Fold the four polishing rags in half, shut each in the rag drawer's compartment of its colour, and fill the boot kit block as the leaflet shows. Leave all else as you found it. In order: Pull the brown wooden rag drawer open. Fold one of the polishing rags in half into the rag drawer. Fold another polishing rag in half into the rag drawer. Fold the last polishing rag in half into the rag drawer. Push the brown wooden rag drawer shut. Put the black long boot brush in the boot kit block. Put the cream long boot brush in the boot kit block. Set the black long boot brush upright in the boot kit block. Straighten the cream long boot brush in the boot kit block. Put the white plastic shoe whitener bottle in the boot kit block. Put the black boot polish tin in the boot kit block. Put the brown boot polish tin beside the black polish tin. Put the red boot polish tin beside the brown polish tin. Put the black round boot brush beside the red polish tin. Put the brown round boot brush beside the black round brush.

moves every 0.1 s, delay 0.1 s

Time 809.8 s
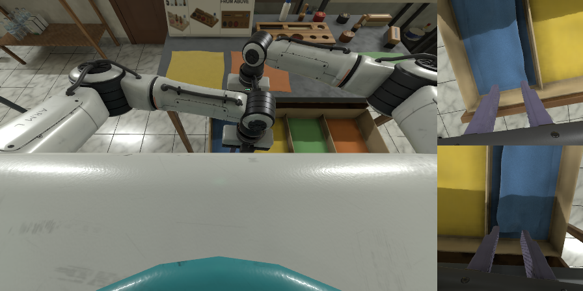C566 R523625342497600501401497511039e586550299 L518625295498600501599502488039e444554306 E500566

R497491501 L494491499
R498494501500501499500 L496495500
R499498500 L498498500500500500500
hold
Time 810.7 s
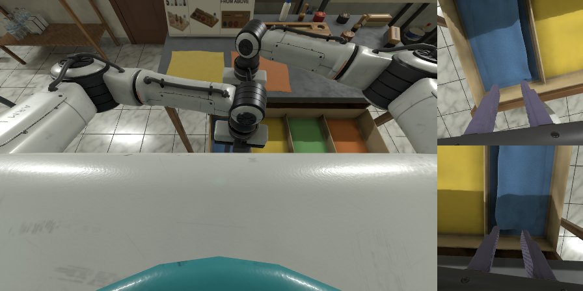C566 R522621342500600500401500514040e584549300 L515621295499600500599501486040e440552307 E500566

R503495500500504500500 L496495502500504500500
R504493500500506500503 L494493503500507500503
R506491500500509500500 L491490505500509500500
R507489500500511500503 L489488506500511500503e490487502
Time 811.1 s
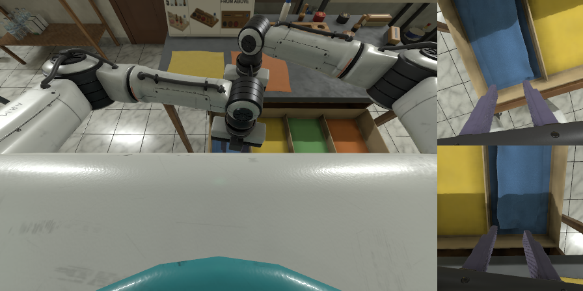C566 R524618342500600500403500523047e586547300 L512618296500600501597500476047e437550307 E500566

R507488501500512500500 L488487507500512500500
R508486501500513500500 L487486508499514501500
R508485501499514500500 L485485510499515501500
R507485502499515500500 L485484511500514500500
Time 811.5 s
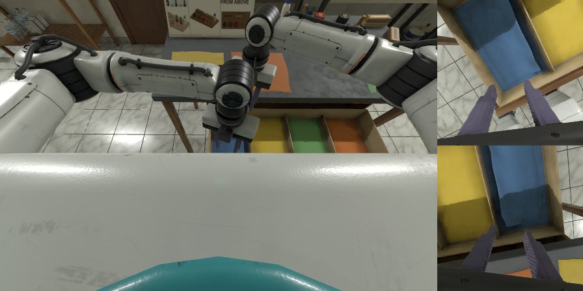C566 R527613342500600500409500542050e589545299 L507613300499600500590501456050e432545308 E500566

R506485502500515500500 L484484513500514500500
R505485502500515500505 L484485515500515500505
R504486502500515500500 L485485516500515500500
R503487503500514499500 L485486517500514501500
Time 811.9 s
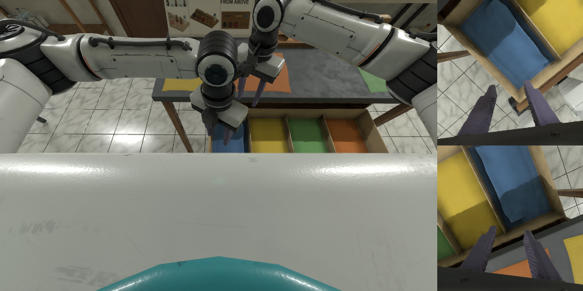C566 R530606343500600500422500562050e590543299 L500606306500600500578500437050e424540308 E500566

R502488503500514500500 L484488518500514501500
R502490503500515500496e501492501 L484490520500515500496
R502492503500515500500 L485492521500515500500
R500494503499514500500 L485494522500514500500
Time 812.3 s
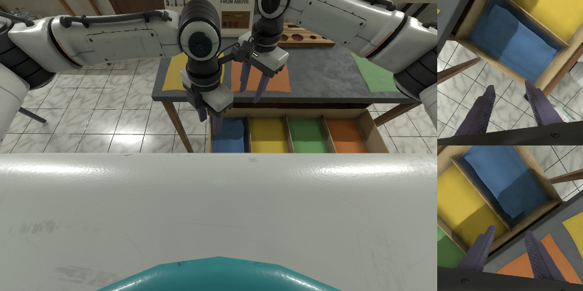C566 R531601344500600500438500578055e591540299 L493600315500600500562500421051e418537307 E500566

R499495503499514500507 L485496522500514500500
R497497503500515500500 L485498523501515500500
R497499504500515500500 L485499525501515500500
R496500504500514500500 L485499526500515500500e494494498
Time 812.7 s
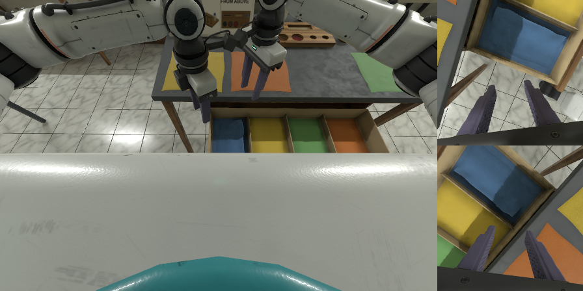C566 R530600346500600500457500590055e589540300 L487599326500600500543500409051e414536305 E500566

R495500504500514499500 L486500526500515500500
R494500505500514499500 L487500527501514500500
R493500506500515500500 L486501528501514501500
R492500507500515500500 L486500530501515501500
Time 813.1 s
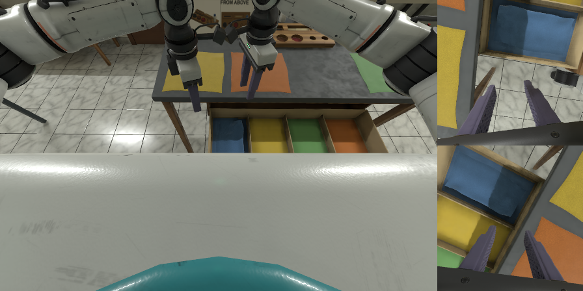C566 R527601348500600499479501598052e585540301 L481600338500600500521500402051e413535305 E500566

R490500507500514500500 L486500532501515500500
R488500509501514500500 L486500533501514500500
R487499513501512500500 L486500533500513500500
R486499516500511500500 L485500533500511500500
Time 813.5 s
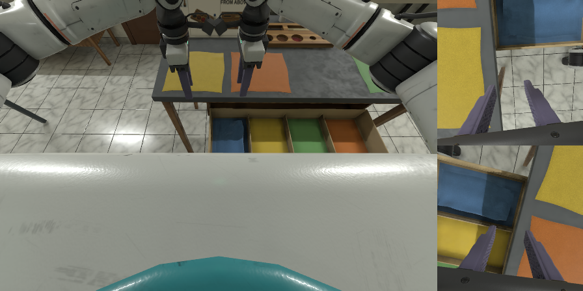C566 R522601352500600499499501600052e578540303 L475600352500600500500500400051e416535306 E500566

R485500517500509500500 L484500532501508500500
R485501517501506500500 L485500529501507500500
R487500516501504500500 L488500524501505500500
R490500514 L490500518
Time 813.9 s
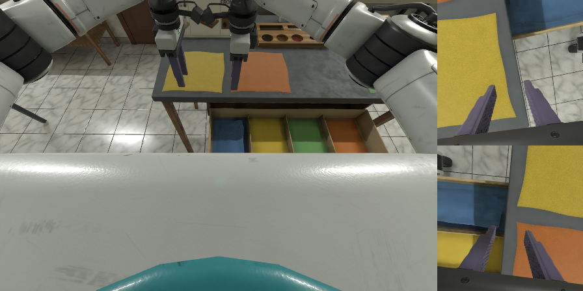C566 R516601360501600499510501599052e567539305 L469600365500600500489500401051e421535308 E500566

R493500511501501500500 L492500513
R495500508 L495500508
R497500504 L498500504
hold
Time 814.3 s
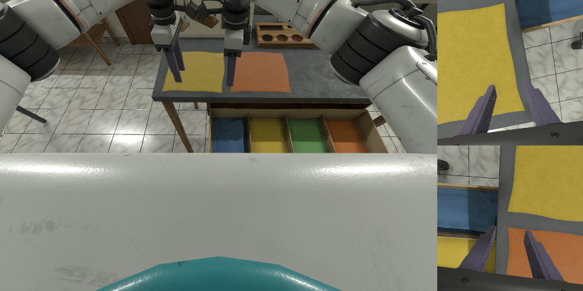C566 R514601363501600500511500599052e562538306 L467600369500600500489500401051e423534308 E500566

hold
hold
B501500501
B510500505
B525500512
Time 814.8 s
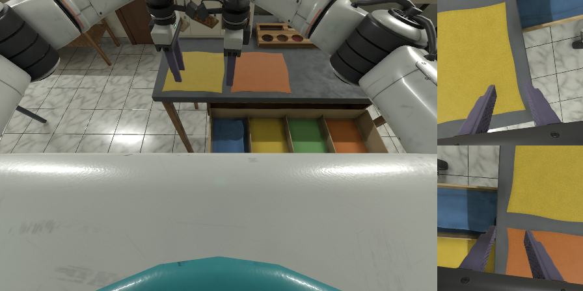C565 R514600363501600500511500599052e562538307 L467600369500600501489501401051e423535309 E500566

B539501518
R500503502499500500500 B546501521
L500501501500501500500 B544501520
B534500516
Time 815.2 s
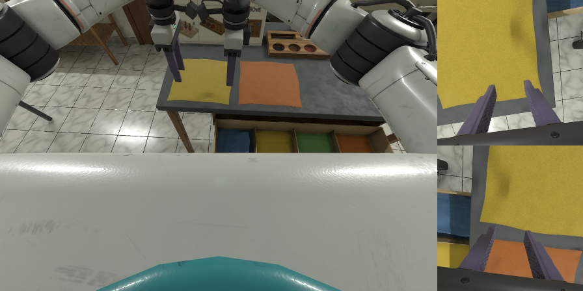C566 R514601363500600499511501599052e562538305 L467600369500600501488501401051e423534308 E500566

L501499499500500500500 B517500508
R500498499 L500498498
hold
hold
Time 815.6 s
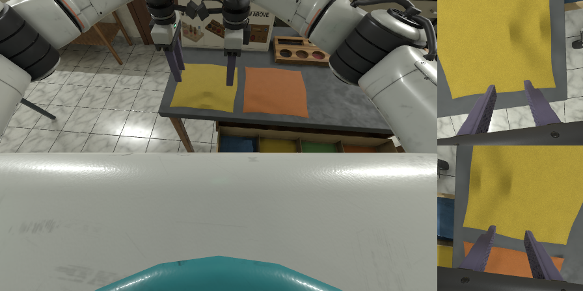C566 R514601363500600500511500599052e561538306 L467600369500600501488501401051e423534308 E500566

hold
hold
hold
R500503501 L501503502
R500507503 L501507504
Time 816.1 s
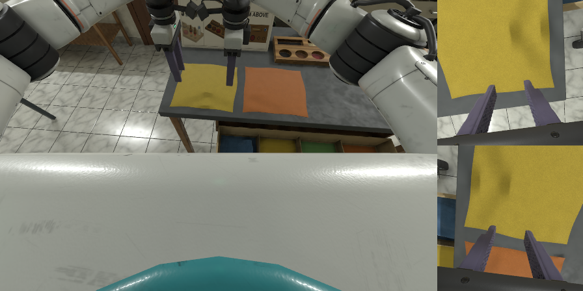C566 R514601363500600500511500599052e561538306 L467600369500600501488501401051e424535308 E500566

R499511506 L501511506
R499514508 L502514509
R500516508 L502516510
R500517508 L503517510
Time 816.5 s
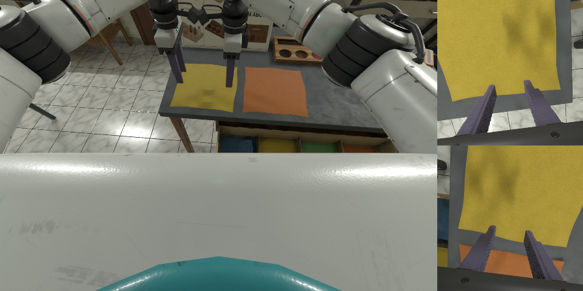C566 R514606366500600499511501599052e557540306 L468605372500600500488500401051e429537309 E500566

R500517507 L502517508
R499517504 L501517506
R500514502 L500514503
R500509501 L500510500
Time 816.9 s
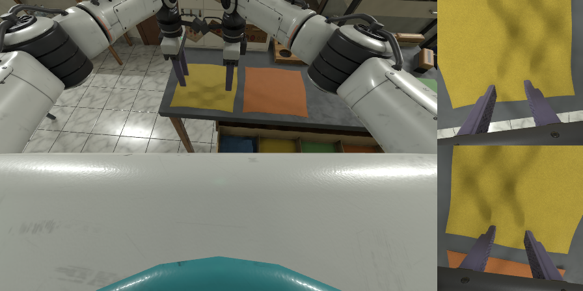C566 R514614368500600499511501599052e553543305 L468613375500600500488500401051e434541309 E500566

R500504501
hold
L500500501
hold
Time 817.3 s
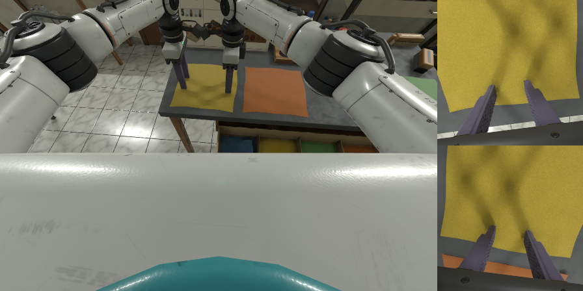C566 R514615369500600500511500599052e553543305 L468615375500600501488501401051e434541309 E500566

hold
L500500500500499500500
R500501500 L500501500
R500503500 L500503500
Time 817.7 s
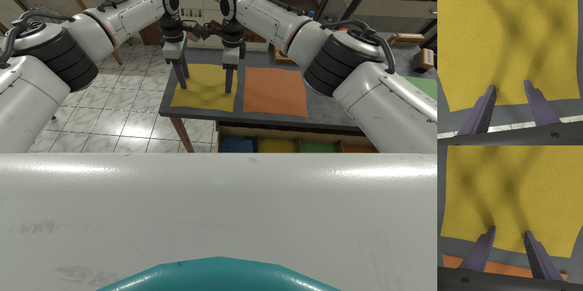C566 R514615369500600500511500599052e553543305 L468615375500600501489501401051e434541309 E500566

R500504500 L500504500
R500504500 L500503500
R500504500 L500503499
L500504500
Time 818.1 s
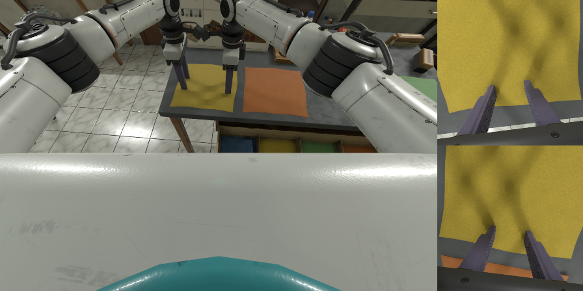C566 R514616369500600500511500599052e552544305 L468616376500600501489501401051e435542309 E500566

hold
hold
R500504500500500500492 L500504499500500500493
hold
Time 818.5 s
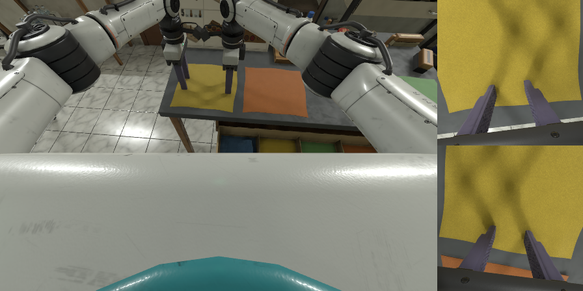C566 R514616369500600500511500599052e552544305 L468616376500600501489501401051e434542309 E500566

hold
L500505501
hold
L500504501
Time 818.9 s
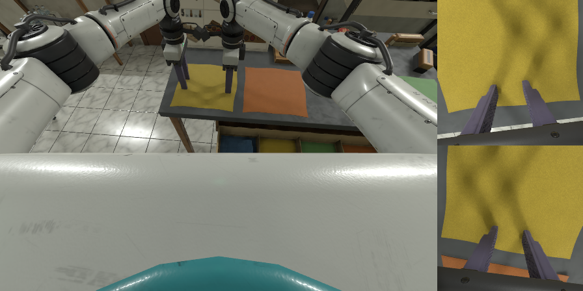C566 R514616369500600500511500599045e552544305 L468616376500600501489501401045e435542309 E500566

R500505500500500500493 L500504501500500500493
hold
R501504501500500500493 L499504500500500500493
hold
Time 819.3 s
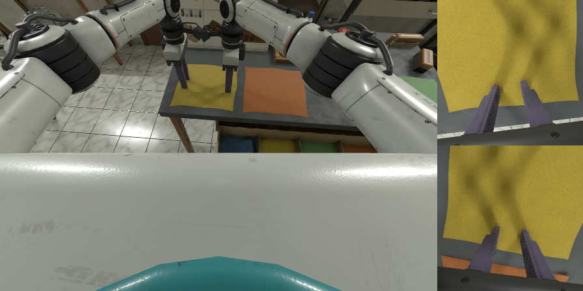C566 R514616369501600500511500599033e552544305 L468616376500600501489501401032e434542309 E500566

R501504501500500500493 L499504501500500500493
L499505501
R501505501500500500492 L500505501500500500492
hold
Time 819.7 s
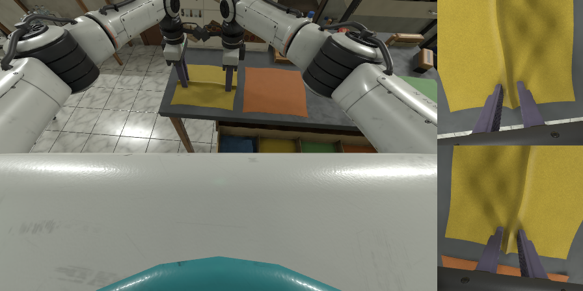C566 R514616369500600500511500599019e552544305 L468616376500600501489501401019e435542309 E500566

R500504501500501500493 L499504500500500500493
hold
R501505501500500500495 L499505501499500500495
hold
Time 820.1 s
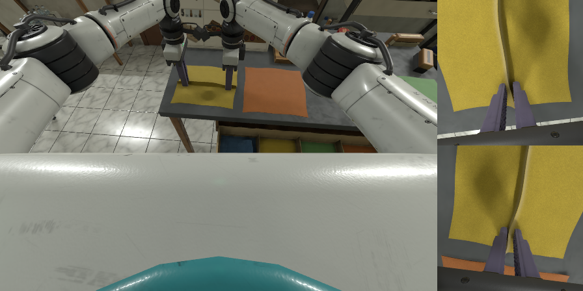C566 R513616369500600500511500599006e552544305 L468616376500600501489501401006e435542309 E500566

R501504500500500500495 L500504500500500500495
hold
L499505499
R501505501
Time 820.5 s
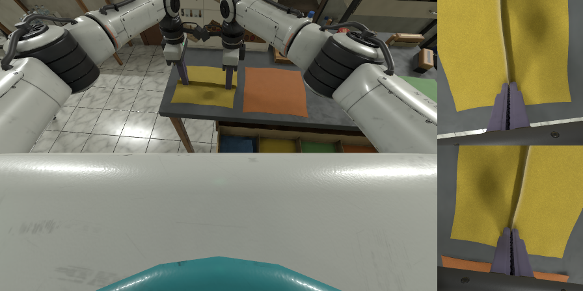C566 R514616369500600500511500599002e553544305 L468616376500600501489501401002e435542309 E500566

hold
hold
R501502500 L499502499
R501500500 L499500499
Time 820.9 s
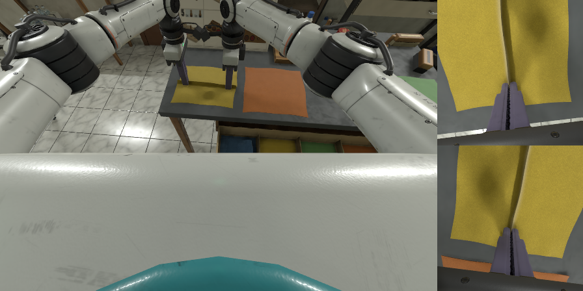C566 R514616369500600500511500599002e553544305 L468616376500600501489501401002e434542309 E500566

R501495500500501500500 L499495499499501500500
R500489500 L500489499
R500483499500501500500 L500483499500501500500
R500479498500502500500 L500479498500502500500
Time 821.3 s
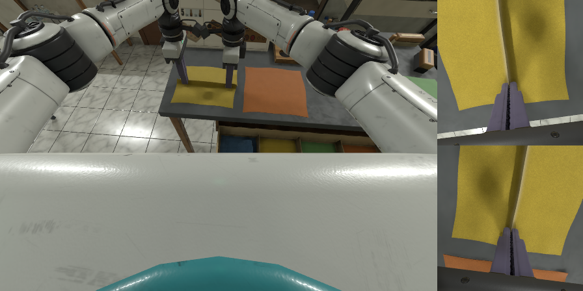C566 R514613368500600500512500599002e555542305 L468612375500600501488501401002e433540309 E500566

R500476497499502500500 L500476497
R500475495 L500476495500501500500
R499475493500501500500 L499476493500501500500
R499476491 L499476491499501500500
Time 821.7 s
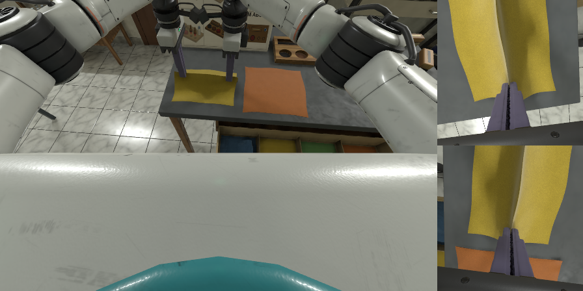C566 R514602367500600500514500599002e558538306 L468602373500600501486501401002e429536309 E500566

R499477489499501500500 L500476489499501500500
R499478487 L500478486
R500480485 L500481484e484490497
R501483484500499500500 L501483482499499500500
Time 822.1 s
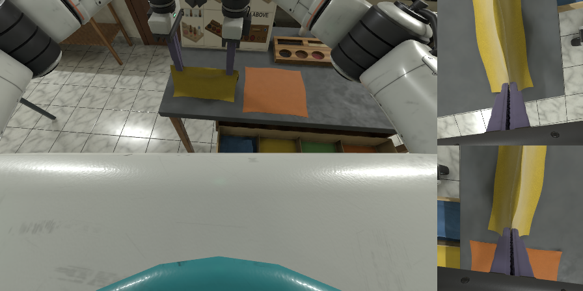C566 R513592362500600500516500599002e563535306 L468592368500600501485501401002e423531308 E500566

R503486483500497500500e516494500 L503486480499497500500
R504489483499497500500 L504488479500497500500
R506492483499496500500 L504491477500496500500
R506494483499496500500 L506494477499495499500
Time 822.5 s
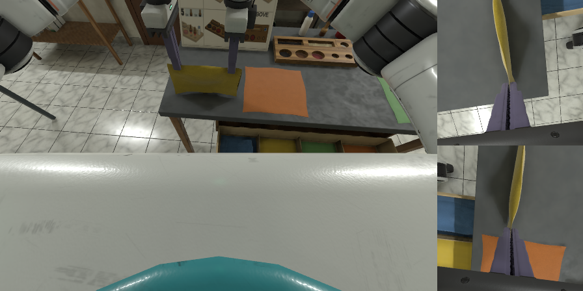C566 R514586354500600500512500599002e570533305 L469585359500600501488501401002e416530306 E500566

R506496484499496500500 L507496478499496499500
R506498486499495500500e513497498 L506497480499496500500
R506498489500496500500e513493498 L505498483499496500500
R504499491500497500500e509493499 L504499487499497500500
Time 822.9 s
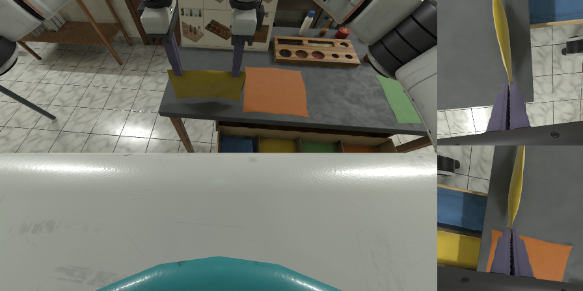C566 R517585347500600500505500600002e577533304 L471584350500600501495501400002e412530305 E500566

R502500494 L503500491
R502499497499499500500 L502499494500499500500
R501499498
hold
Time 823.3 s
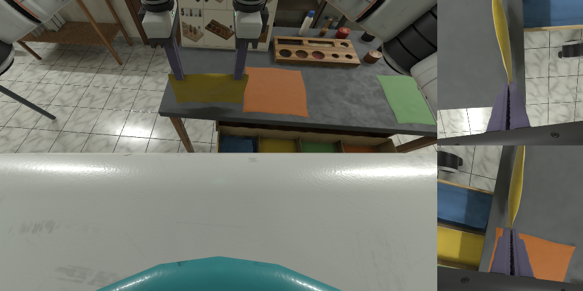C566 R518584345500600499502501600002e578532304 L472583346500600500498500400002e411530305 E500566

hold
hold
hold
hold
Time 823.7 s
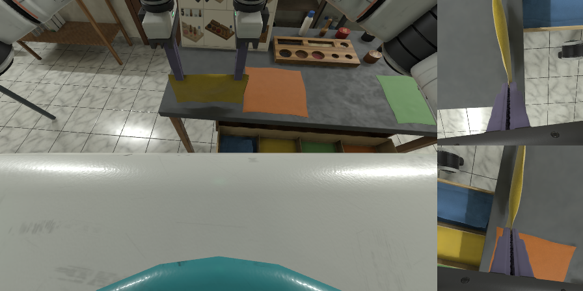C566 R518584345500600499502501600002e578532304 L472583346500600500498500400002e411530305 E500566

hold
hold
B496500504
B487500514
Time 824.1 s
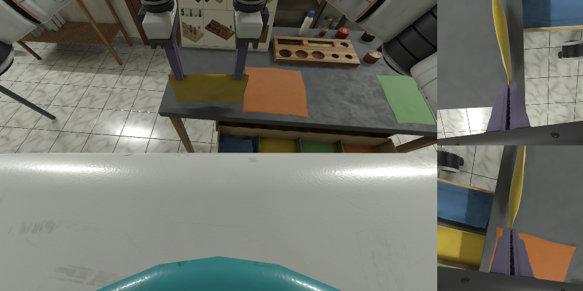C566 R518584345500600499502501600002e578532304 L472584346500600500498500400002e411530304 E500566

B475499528
L499498498 B464499540
R499499499 B454498550
L499499499 B447497559
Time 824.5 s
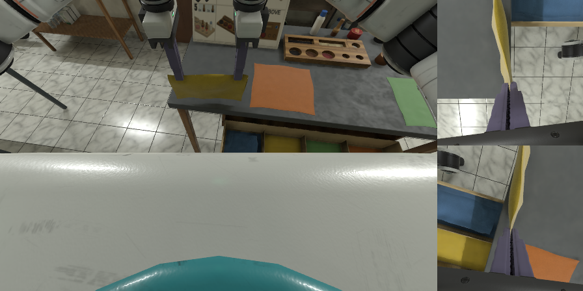C566 R518584345500600499502501600002e576532303 L472583346500600500498500400002e409530299 E500566

R499499499501499500500 L499499499500499500500 B441496566
B438496571
B436496573
L500500500 B436496572
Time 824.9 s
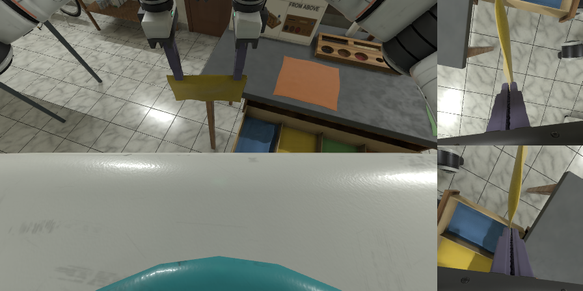C566 R517584345500600500502500600002e575532303 L472583346500600500498500400002e409530298 E500566

B439496568
B444496563
B451497556
B459498547
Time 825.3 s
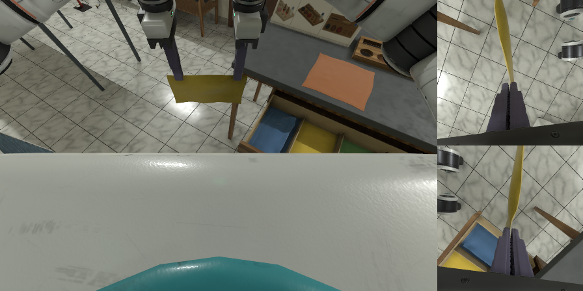C566 R517584345501600500502500600002e576532303 L472583346501600500498500400002e409530300 E500566

B469499536
R501501501 L501501501 B479500524
B491500511
R502501501 L502501501 B499500499
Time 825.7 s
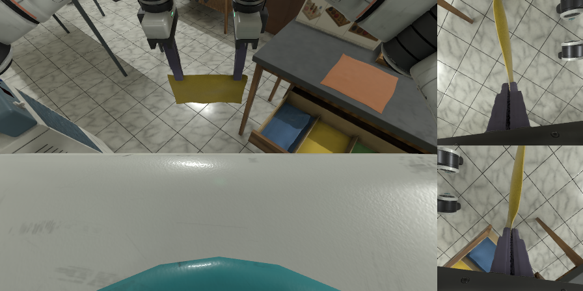C566 R517584345500600500502500600002e578532304 L472583346500600500498500400002e411530305 E500566

B501500490
B500500483
R500499499500501500500 B500500476
L501499500500501500500 B499500469
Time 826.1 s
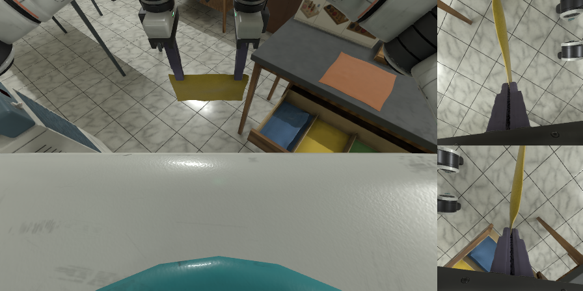C566 R518584345500600500502500600002e579532303 L472583346500600500498500400002e413530306 E500566

L501500501 B499500463
R501500500 B500500456
B500500450
B500500444
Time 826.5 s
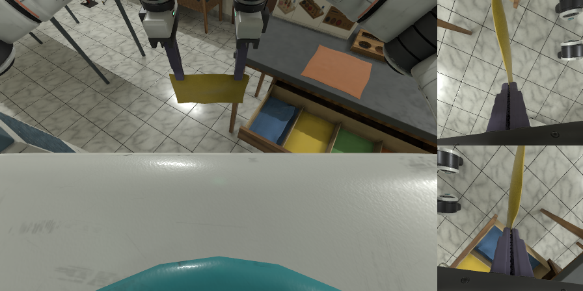C566 R518584345500600500503500600002e580532302 L473583346500600500498500400002e414530307 E500566

L501500500 B500500439
B500500434
B500500430
R501500499 B500500427
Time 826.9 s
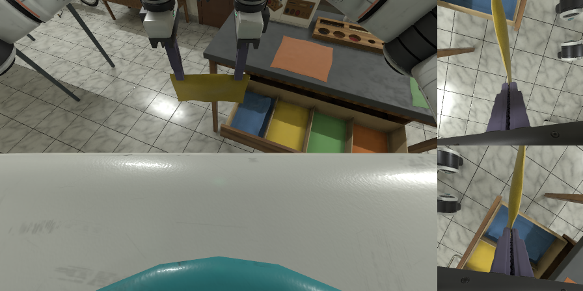C566 R518584345500600500502500600002e581532301 L473583346500600500498500400002e414530307 E500566

B500500424
B500500421
B500500419
B500500418
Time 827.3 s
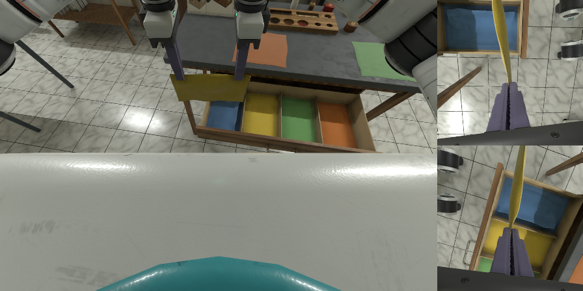C566 R518584345500600500502500600002e582532301 L473583346500600500498500400002e415530307 E500566

L500500500501500500500 B500500418
B500500418
B500500419
B500500421
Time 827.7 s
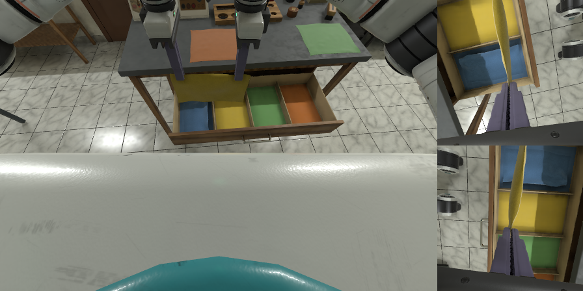C566 R518584345500600500502500600002e582532301 L473583346500600500498500400002e415530307 E500566

B500500424
B500500426
B500500430
B500500434
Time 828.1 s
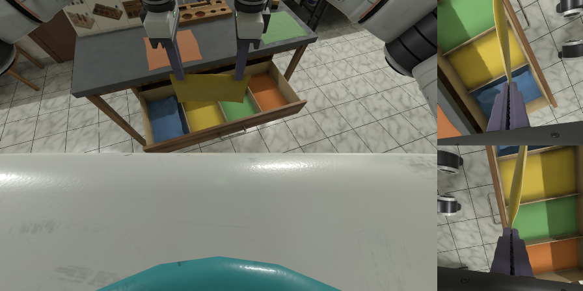C566 R518584345500600500502500600002e581532302 L473583346500600500498500400002e414530307 E500566

R500500500500500499500 B500500439
B500500444
R499500500 B500500449
B500500455
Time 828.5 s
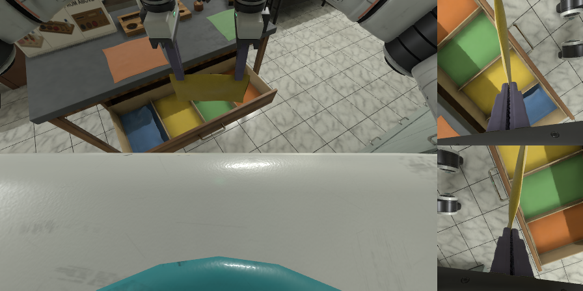C566 R518584345501600500502500600002e580532302 L473583346500600500498500400002e413530306 E500566

B500500462
L499500500 B500500469
B500500476
R499500500 B500500483
